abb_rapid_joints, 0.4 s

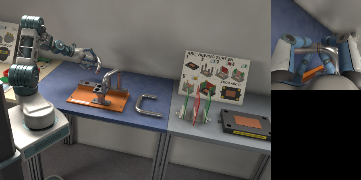R joints -76 40 33 108 51 -3 108, 637 238 1002, 81 -36 -47, -20 -91 37, 33, tips 0 -28 156, 31 0 156, 0 24 156, -27 0 156. Torso joints 592. Base. Camera -450 -876 1695, 71 49 -50, 61 -79 9
MoveAbsJ [-76.3,39.8,33.4,107.8,50.6,-2.6,108.5], vmax, fine, tool0;
g_MoveTo 33.4;
Set_thumb [0.0,-28.2,155.7];
Set_index [31.2,0.0,156.5];
Set_middle [0.0,24.2,155.7];
Set_ring [-26.8,0.0,155.5];
Set_torso [592.4];
Set_base [0.0,0.0,0.0];

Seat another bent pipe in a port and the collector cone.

MoveAbsJ [-81.1,39.8,45.9,108.6,71.7,-15.2,114.3], vmax, fine, tool0;
g_MoveTo 18.5;
Set_thumb [0.0,-5.3,143.9];
Set_index [-5.7,-2.0,135.5];
Set_middle [1.0,-8.8,135.7];
Set_ring [5.9,-2.0,136.6];
